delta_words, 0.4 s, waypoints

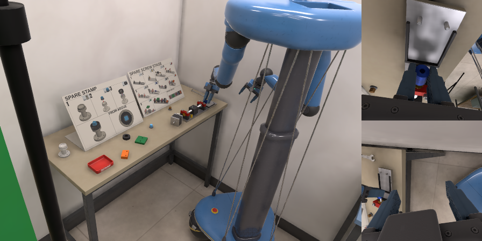R 496 790 1622, -28 88 38, 83 42 -36, 84. L 250 883 1695, -28 90 -34, 77 0 -64, 23. Base. Camera 1782, 4 53 85, 100 -8 0

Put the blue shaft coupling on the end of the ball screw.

R up 1 tipaway 0 L left 4 near 5 tipaway 0 close 23 B500500500
